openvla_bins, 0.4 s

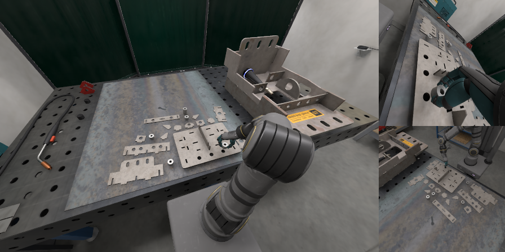R 185 103 659, 0 68 73, -93 -27 26, 24, tips 13 22 104, 17 57 105, 3 59 105. Base. Camera 628, 0 -69 -73

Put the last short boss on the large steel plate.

156 59 157 128 173 175 28 128 128 128 128 128 128 128 128 128 128 128 128
